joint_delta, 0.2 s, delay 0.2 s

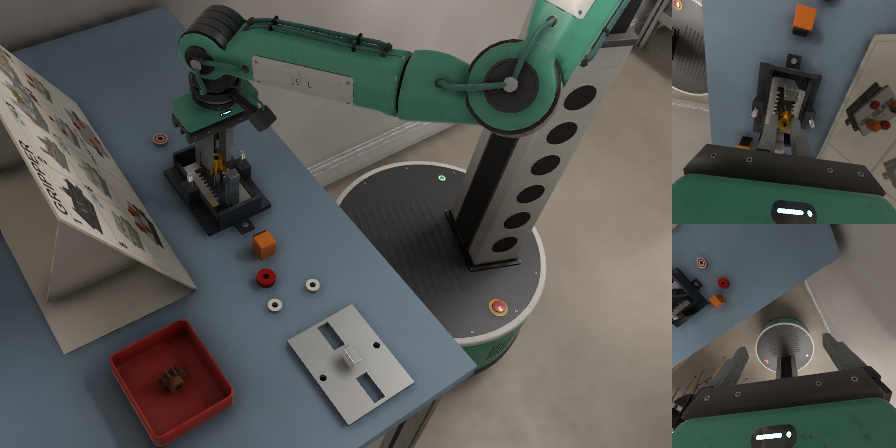R joints 19 7 -33 104 18 -115 38, 494 -80 217, 0 0 -100, 0 -100 0, 110. L joints 34 28 -54 76 43 -81 -31, 590 221 82, 0 0 -100, 92 39 0, 19. Torso joints 945. Base. Camera 692 951 889, -24 -57 -79, -96 24 12

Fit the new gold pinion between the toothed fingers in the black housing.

L499498499494499505497481 B500500500
